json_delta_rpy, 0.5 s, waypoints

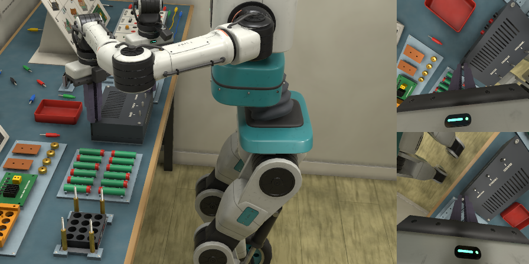R 312 -40 78, 0 0 -100, 88 48 0, 8. L 446 143 78, 0 0 -100, -75 -66 0, 8. Base. Camera 178 1660 984, -1 -85 -53, -100 -1 4

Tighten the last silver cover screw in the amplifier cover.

{"right": {"position": {"x": -0.2, "y": -0.2, "z": 0.1}, "rotation": {"roll": 0.0, "pitch": 0.0, "yaw": 32.6}, "grip": 0.18}, "left": {"position": {"x": 0.1, "y": 0.3, "z": -0.6}, "rotation": {"roll": 0.0, "pitch": 0.1, "yaw": 32.9}, "grip": 0.18}}
